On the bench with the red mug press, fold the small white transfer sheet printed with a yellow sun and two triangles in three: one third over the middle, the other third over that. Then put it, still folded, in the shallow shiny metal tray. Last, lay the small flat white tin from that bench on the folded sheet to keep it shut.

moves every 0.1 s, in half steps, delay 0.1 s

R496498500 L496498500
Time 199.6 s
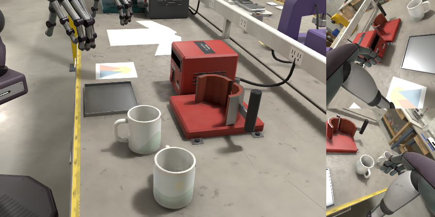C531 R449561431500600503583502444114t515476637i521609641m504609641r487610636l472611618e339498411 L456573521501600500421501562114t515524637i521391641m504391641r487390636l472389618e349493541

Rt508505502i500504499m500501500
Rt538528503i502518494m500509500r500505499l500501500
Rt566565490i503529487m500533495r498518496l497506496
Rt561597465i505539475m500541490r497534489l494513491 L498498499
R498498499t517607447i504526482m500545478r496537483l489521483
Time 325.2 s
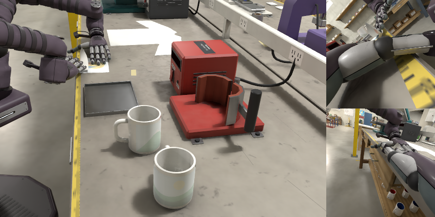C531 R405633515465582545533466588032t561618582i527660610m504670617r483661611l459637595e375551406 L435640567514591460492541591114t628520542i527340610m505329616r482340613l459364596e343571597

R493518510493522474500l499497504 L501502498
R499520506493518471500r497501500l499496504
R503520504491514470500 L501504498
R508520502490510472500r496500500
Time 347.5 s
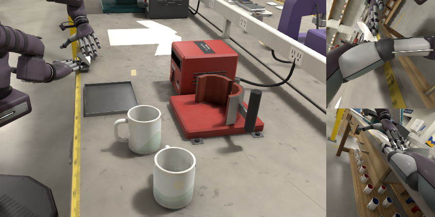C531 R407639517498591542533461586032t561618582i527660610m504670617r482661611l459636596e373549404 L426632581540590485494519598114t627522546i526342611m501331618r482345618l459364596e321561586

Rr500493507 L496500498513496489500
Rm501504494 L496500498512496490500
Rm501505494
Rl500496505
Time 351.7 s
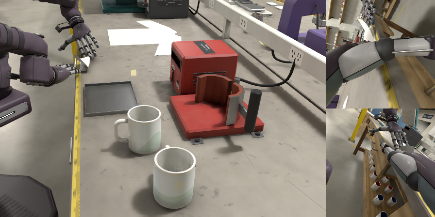C531 R409635495491594533512468594032t561618582i527660610m504670616r482659613l458636596e365544397 L426632581547588490492516598114t627522546i525342612m502330617r482345618l459364596e316562584

R520478466490486497500
R519474467488486496500 L500504500
R522472471488486496500
R521470473488488496500 L502504501
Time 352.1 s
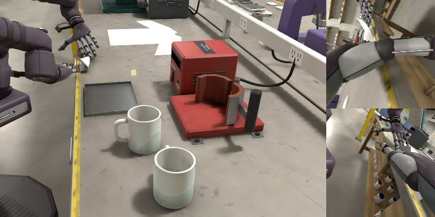C531 R412632490491596528505473596032t561618582i527660610m504670616r482661611l458636596e364541398 L426632581547588490492516598114t627522546i524342612m502330616r482345618l459364596e316562584

R523470478489488494500
R521468482489490494500
R523468483489490494500
R520466483487490495500 L500504500507500499500
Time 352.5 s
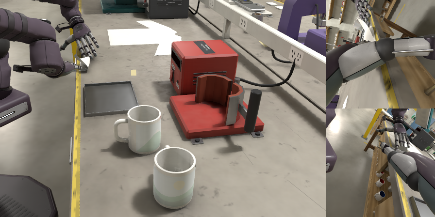C531 R416628486492597521498478598032t561618582i527660610m504670616r482661611l458636596e363539400 L426632581547588490492516598114t627522546i525342611m502329616r482345618l459364596e317562584

R520464483487490495500
R516464486487492495500
R515468488489494494500
R514474491491494495500
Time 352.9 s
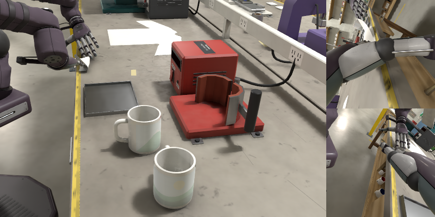C531 R419623484493599515493485599032t561618582i527660610m504670616r482661611l458636596e362536403 L426632581547588490492516598114t627522546i524342612m502330616r482345618l459364596e316562584

R513480493493496496500
R509486496
hold
hold
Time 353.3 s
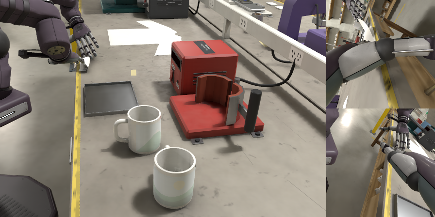C531 R421620483495599511491489599032t561618582i527660610m504670616r482661611l458636596e362535405 L426632581547588490492516598114t627522546i524342612m502330616r482345618l459364596e316562584

hold
hold
Rt504498501i500498502m500500501
Rt522478513i498488512m500492508r500497503
Rt527443534i497475520m500478517r501489510l503496505
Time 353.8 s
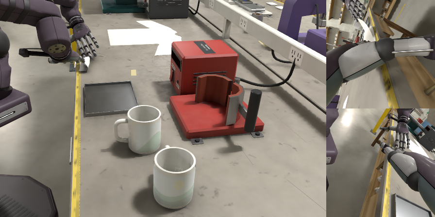C531 R421619483495599511491489599033t564617583i527658612m504670616r482661611l458636596e361535405 L426632581547588490492516598114t627522546i524342612m502330616r482345618l459364596e316562584

Rt501408550i496467522m500453522r503474518l507489512
Rt449390544i496465518m500455516r505461519l511481517
Rt435415523i497476510m500470507r504464513l510480516
Rt452453503i499486504m500487501r502478506
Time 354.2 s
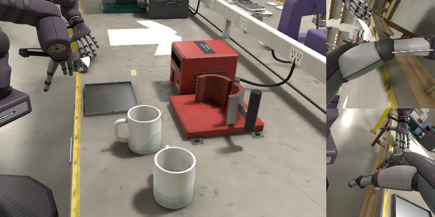C531 R421619482495599511490489599105t541496642i521614639m504617641r487620634l469618614e361535405 L426632581547588490492516598114t627522546i524342612m502330616r482345618l459364596e316562584

Rt482482496i500495501m500492499r501490502
Rt489492497l501498501
R500496500t492507501i500492501m500490500r500491500l501494503
R501488503t494516501i500487500m500487500r500488500l501489503
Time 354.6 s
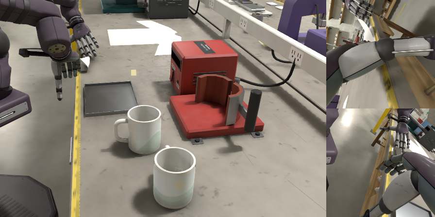C531 R421619483495599511491489599114t517479639i521608641m504608640r488608636l472610619e361535405 L426632581547588490492516598114t627522546i524342612m502330616r482345618l459364596e316562584

R504478509i500488500m500487500r500488500l500484502
R508462520503498499500t500511500i500489500m500488500r500488500l500488500
R511450531504496500500t500511500i500488500m500488500r500488500l500490499
R514438546506496501500t500505500i500488500m500488500r500488500l500489500
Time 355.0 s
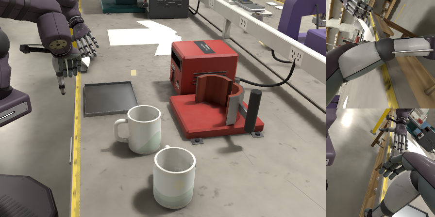C531 R422615485495599511490488599078t515498640i521591641m504590640r488591636l473592621e362535406 L426632581547588490492516598114t627522546i524342612m502330616r482345618l459364596e316562584

R514434559506496501500t500503500i500490500m500494500r500490500l500495500
R517434575508494502500t500502500i500495500m500495500r500495500l500495500
R517440584508494502500t500503500i500499500m499500500r500497500
R519446593508492502500t500512500i500496500m500497500
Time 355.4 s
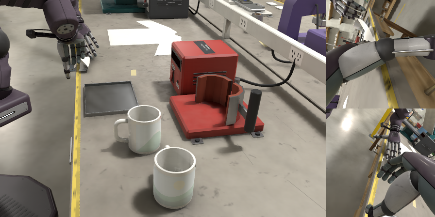C531 R425605495494599515487484598065t515502640i521581641m504583640r488582636l473584621e364536412 L426632581547588490492516598114t627522546i524342612m502330616r482345618l459364596e316562584

R517454597509492500500t500502500i500497500m500499500
R515464600509492500500t500509500i500492499m500495500
R509472604507494499500t500495500i500502500m500499500
R503484606506496501500i500503500
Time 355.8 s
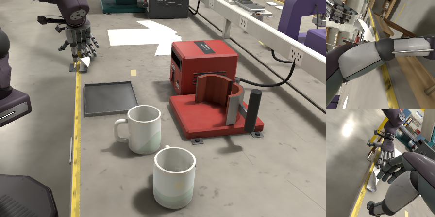C531 R428599510492598518483480597053t515510640i521576640m504579640r488581636l473584621e370539421 L426632581547588490492516598114t627522546i524342612m502330616r482345618l459364596e316562584

R500494608506498501500
R498504607
R495514604504500500500
R493522591
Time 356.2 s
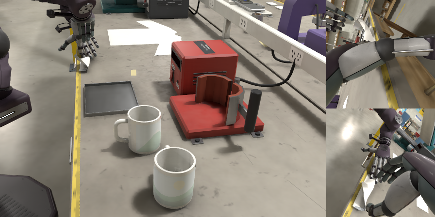C531 R428599527491597521482478596062t515504640i521580640m504581640r488581636l473584621e374543432 L426632581547588490492516598114t627522546i524342611m502330616r482345618l459364596e316562584

R492530575
R493532553
R493532535
R495522518
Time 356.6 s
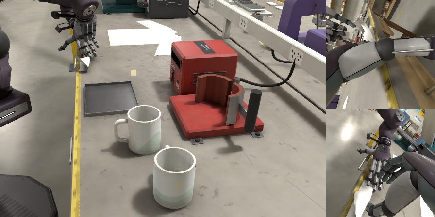C531 R427604537491597521482478596062t515504640i521580640m504581640r488581636l473584621e375546439 L426632581547588490492516598114t627522546i524342611m502330616r482345618l459364596e316562584

hold
hold
hold
hold
R496498498
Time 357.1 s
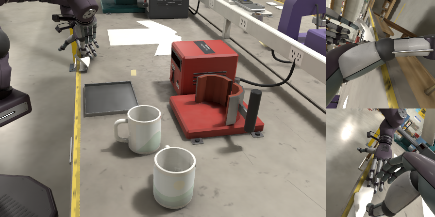C531 R426605538492597521482477596062t515504640i521580640m504581640r488581636l473584621e376546440 L426632581547588490492516598114t627522546i524342611m502330616r482345618l459364596e316562584

R494500495503500499500
R492500494503498499500
R491502491504498497500
R490504488
R490508485503500499500
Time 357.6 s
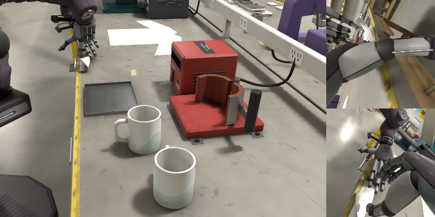C531 R425605538492597522482476595062t515504640i521580640m504581640r488581636l473584621e375546438 L426632581547588490492516598114t627522546i524342612m502330616r482345618l459364596e316562584

R488512485
R490512485
R492514489
R498516490
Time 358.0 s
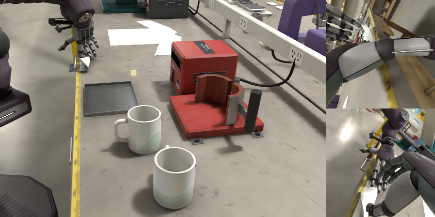C531 R424607536492597523482475595062t515504640i521580640m504581640r488581636l473584621e375545436 L426632581547588490492516598114t627522546i524342612m502330616r482345618l459364596e316562584

R503516495
R507516495
R509516496
R510516494
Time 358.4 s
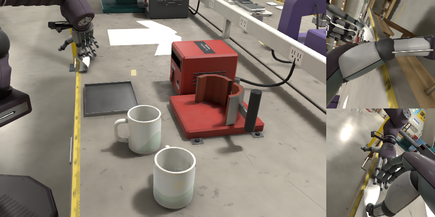C531 R424609535492597524482475595062t515504640i521580640m504581640r488581636l473584621e376546435 L426632581547588490492516598114t627522546i524342612m502330616r482345618l459364596e316562584

R507516495
R507514495
R505512496
R504508497
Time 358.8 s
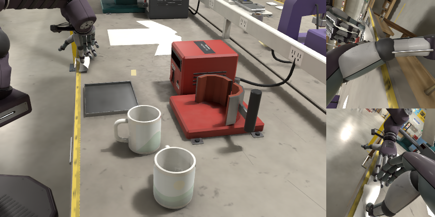C531 R425612534492597523482476595062t516504640i521580640m504581640r488581636l473584621e377547435 L426632581547588490492516598114t627522546i524342612m502330617r482345618l459364596e316562584

hold
hold
hold
R498496499498500499500t499506500i500494500m500494500r500494500l500494500
R498494499492500498500i500489500m500489500r500489500l500489500
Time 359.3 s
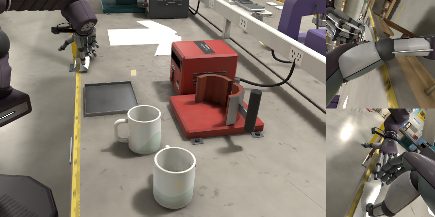C531 R426613534492597523482475595062t516504640i521580640m504580640r488581636l473584621e377548435 L426632581547588490492516598114t627522546i524342612m502330617r482345618l459364596e316562584

R500490500486498497500i500495500m500494500l500495500
R501486503480498494500i500495500m500495500r500495500l500495500
R502482501474500493500
R500480500470500493500t500501500
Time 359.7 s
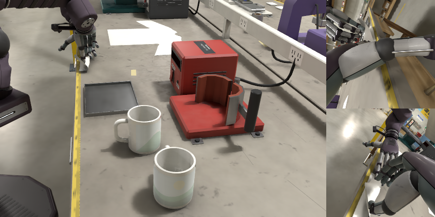C531 R426612534493598518481481596048t515510640i521572640m504572640r488571636l473576621e376547438 L426632581547588490492516598114t627522546i524342611m502330616r482345618l459364596e316562584

R500482500466500491500t500503500
R497488501463500492500t500504500
R498490499462500491500t500501500i500499500m500499500
R498492499462500491500t501506499i500496499m500498500
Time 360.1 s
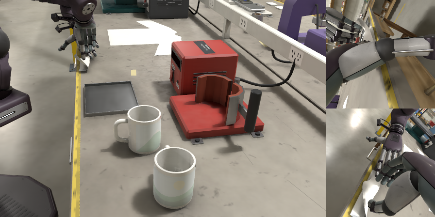C531 R426610534498600499480500598042t515513640i521570640m504570640r488571636l473573621e372543449 L426632581547588490492516598114t627522546i524342611m502330617r482345618l459364596e316562584

R498496499466500491500t500501500i500501500m500500501
R497496501470500493500i500501500m500501500
R498498499476500494500m500501500
R498498499482500495500
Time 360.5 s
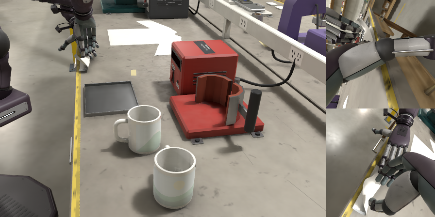C531 R426609533501598481481518596040t515514640i521569640m504570641r488571636l473573621e369544457 L426632581547588490492516598114t627522546i524342611m502330617r482345618l459364596e316562584

R498500499488500496500
hold
hold
hold
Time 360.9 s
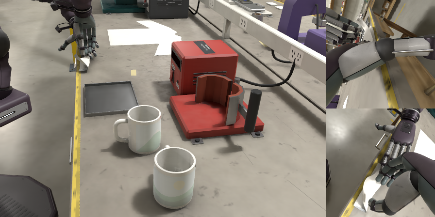C531 R426609533503597475481525595040t515514640i521569640m504570641r488571636l473573621e368544460 L426632581547588490492516598114t627522546i524342611m502330616r482345618l459364596e316562584

hold
hold
hold
R502500496
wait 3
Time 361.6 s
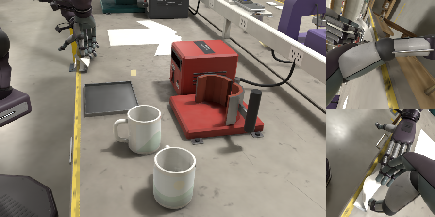C531 R427609533503597475481525595040t515514640i521569640m504570641r488571636l473573621e369544460 L426632581547588490492516598114t627522546i524342612m502330617r482345618l459364596e316562584

hold
R498502499496500500500
R498506499490500497500
R498510499488500496500
R497514501488500496500
R497518501
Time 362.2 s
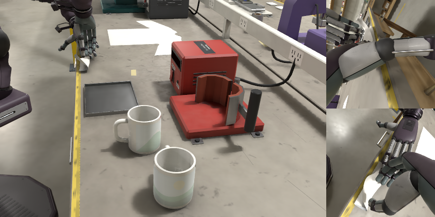C531 R426610533504596471482530594040t515514640i521569640m504570641r488571636l473573621e368545462 L426632581547588490492516598114t627522546i524342611m502330616r482345618l459364596e316562584

R497520501
R500522500
R499522497
R502522496
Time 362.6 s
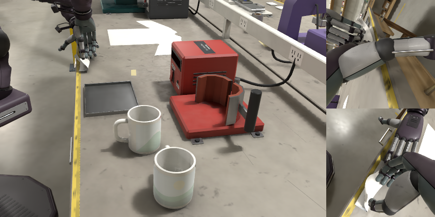C531 R426612533505595469482532593040t515514640i521569640m504569640r488571636l473573621e368545463 L426632581547588490492516598114t627522546i524342612m502330617r482345618l459364596e316562584

R502520496
Ri500502501m500503501 L502506501
R499512497i500503502m500503502
Ri500504502
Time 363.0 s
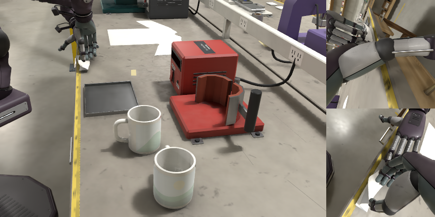C531 R427614533505595469482532593038t515514640i521567640m504568640r488571636l473573621e368546463 L426632581547588490492516598114t627522546i524342611m503330617r482345618l459364596e316562584

Rm500504502
Ri500504501
R499504497
hold
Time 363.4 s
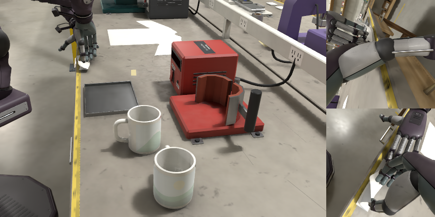C531 R427615533505595468482532593041t515514640i521570641m504570641r488571636l473573621e369546463 L426632581547588490492516598114t627522546i524342612m503330617r482345618l459364596e316562584

hold
Rm499503500 L500504500
Ri501502500
R499500497 L501502498
R501498498m500501500 L499502497
R501496498 L500498496
R501494498i500501500 L498496495
R501492498 L497494492
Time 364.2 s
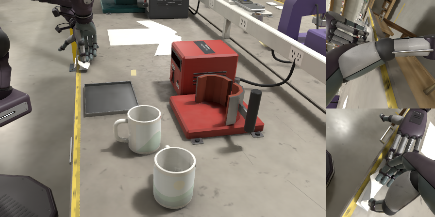C531 R427615533505595468482532593042t515514640i522571641m504571641r488571636l473573621e369546463 L426632581547588490492516598114t627522546i524342612m503330617r482345618l459364596e316562584

R499490497i500499500m500499500 L496492491i501508508
R499490497 L496490491i501508508
R498490499i500498500 L497488492
R499490497502500501500 L499486493
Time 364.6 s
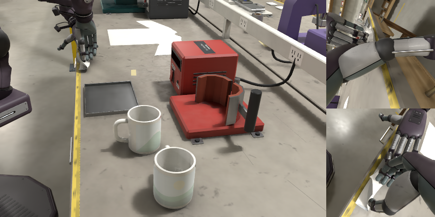C531 R427614533505595468482532593041t515514640i522570641m504570641r488571636l473573621e368546463 L425631580547588491492515599114t627522546i523346616m503330617r482345618l459364596e315560583

R499490497 L501484494
R500490496504500502500 L500482496
R500490496506500501500 L499480497i501503502
R502490496506500501500 L499480497
